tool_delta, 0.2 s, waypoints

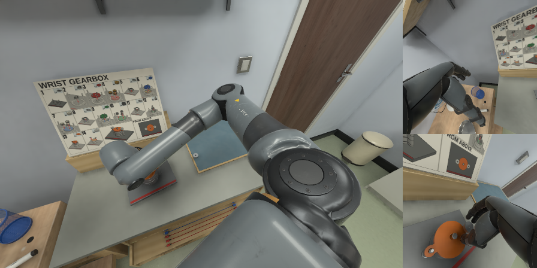R -193 504 325, 0 100 0, 46 0 89, 38, tips 17 18 123, 26 72 125, 6 73 125, -13 41 64. L -438 166 120, 0 100 0, 88 0 -47, 96, tips 17 13 122, 29 -106 123, 6 -107 125, -18 -107 121. Base. Head -38 45. Camera 598, 0 71 71, 100 0 0

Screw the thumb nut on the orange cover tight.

R500500500500500500499t500501500i500501500m500500500r500500502 L500500500500500500500 B500500500
